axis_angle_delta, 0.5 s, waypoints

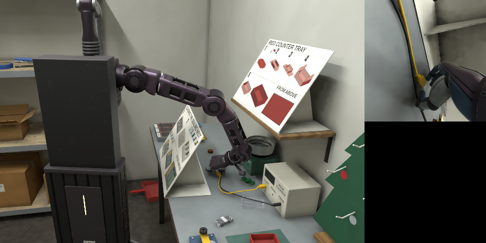R 182 -490 3, 61 8 -79, -14 99 0, 16, tips 14 20 90, 14 59 91, 6 37 62, -8 34 55, -18 33 50. Base. Camera -1031 -401 705, 93 5 -35, 6 -100 1

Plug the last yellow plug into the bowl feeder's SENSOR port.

position: -2.3 -1.3 0.0; rotation: -0.54 0.57 -0.62 0.1; gripper: 1.6; thumb: 0.0 0.0 0.0; index: 0.0 0.0 0.0; middle: 0.0 0.0 -0.1; ring: 0.0 0.0 0.0; little: 0.1 0.0 -0.1
base: 0.0 0.0 0.0
